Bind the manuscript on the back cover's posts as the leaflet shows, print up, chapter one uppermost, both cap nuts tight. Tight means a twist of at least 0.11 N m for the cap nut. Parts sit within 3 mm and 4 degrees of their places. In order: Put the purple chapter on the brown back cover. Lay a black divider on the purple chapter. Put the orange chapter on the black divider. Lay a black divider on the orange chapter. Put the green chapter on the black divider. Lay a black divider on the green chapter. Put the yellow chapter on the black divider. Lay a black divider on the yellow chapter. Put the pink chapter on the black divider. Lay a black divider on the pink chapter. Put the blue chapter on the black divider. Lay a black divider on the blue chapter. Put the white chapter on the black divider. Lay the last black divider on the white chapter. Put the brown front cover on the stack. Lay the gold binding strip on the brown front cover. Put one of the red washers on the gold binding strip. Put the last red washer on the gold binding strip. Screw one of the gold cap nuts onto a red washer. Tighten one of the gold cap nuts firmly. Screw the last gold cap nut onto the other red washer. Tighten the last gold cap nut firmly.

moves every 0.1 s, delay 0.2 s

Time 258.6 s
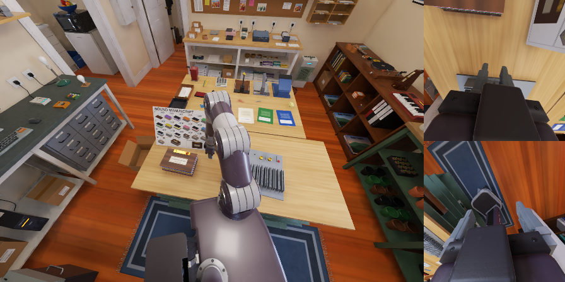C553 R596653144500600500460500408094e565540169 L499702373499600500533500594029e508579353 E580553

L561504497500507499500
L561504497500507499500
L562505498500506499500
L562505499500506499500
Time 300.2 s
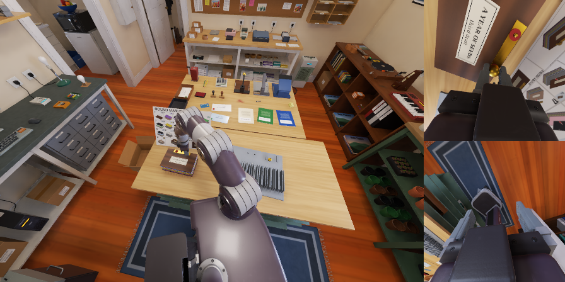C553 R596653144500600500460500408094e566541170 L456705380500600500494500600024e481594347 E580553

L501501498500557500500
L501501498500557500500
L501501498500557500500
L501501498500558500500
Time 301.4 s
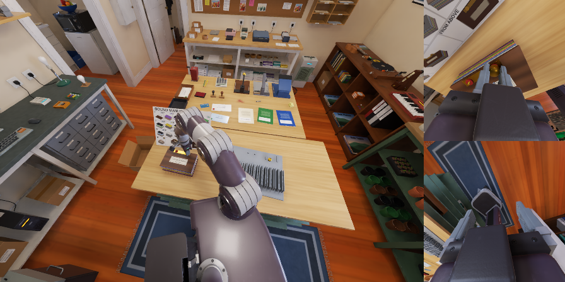C553 R596653144500600500460500408094e565541169 L457706380500600500553500415024e481594347 E580553

L500501499501557500500
L500501499501551500500
L500501499500530500500
L500501499500510500500
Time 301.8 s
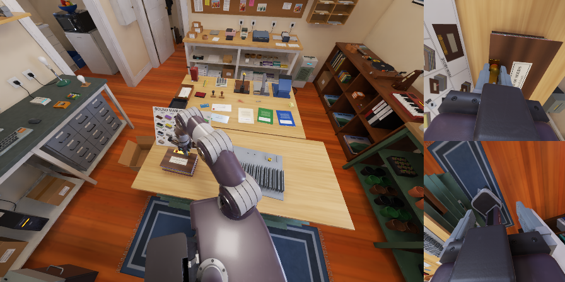C553 R596653144500600500460500408094e565541170 L457706380500600500458500409024e481594347 E580553

hold
hold
L500501499501500500515
L500501499501500500509
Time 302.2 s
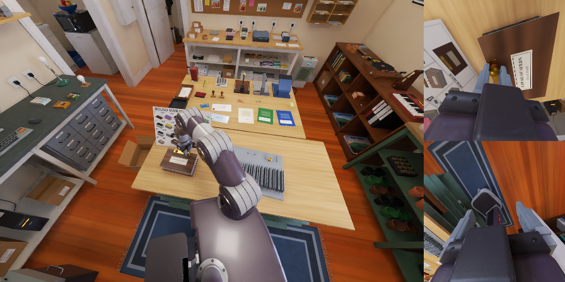C553 R596653144500600500460500408094e565541170 L457706380500600500435500424024e481594347 E580553

hold
hold
L501500500500494500500
L501500500499473500500
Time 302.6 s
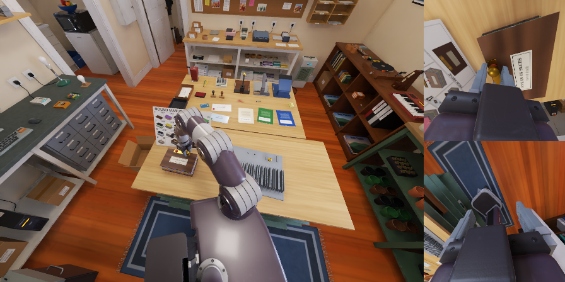C553 R596653144500600500460500408094e566541170 L457706380501600500435501424033e481594347 E580553

L500500500499453500500
L500501500500444500500
L501501500500442500500
L501500499500442500500
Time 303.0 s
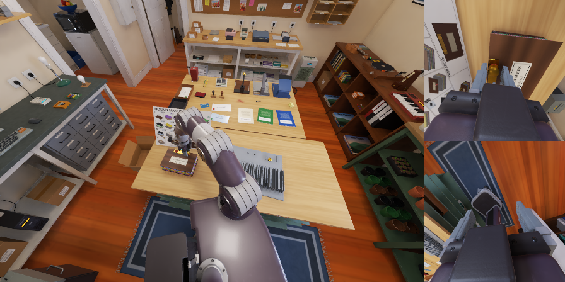C553 R596653144500600500460500408094e565541170 L456706380501600500468500405033e481594347 E580553

L501500499500442500500
L500501499499442500500
L501501500499443500500
L501500500500443500500
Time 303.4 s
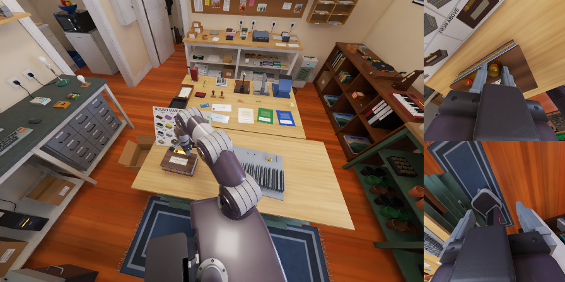C553 R596653144500600500460500408094e565541170 L457706380500600500562500422033e481594347 E580553

L501500500500442500500
L500501499500442500500
L500501499500443500500
L501501499500442500500
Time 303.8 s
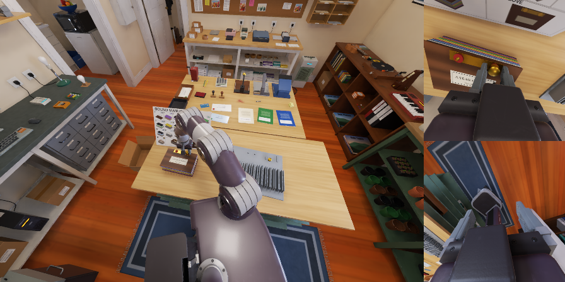C553 R596653144500600500460500408094e565541170 L457706380500600500600500498033e481594347 E580553

L501500500500442499500
Re498499502 L501500500500443499500e498494502
L500501500500443500500
L501501499500443500500
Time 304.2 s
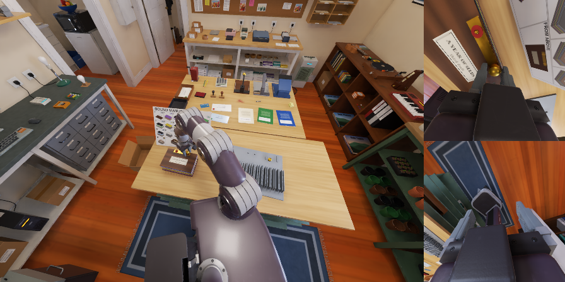C553 R596653144500600500460500408094e565541170 L457706380500600500564500576033e481594347 E580553

L501501499500443500500
L501500499500442500500
L501500499500443500500
L501500500500443500500
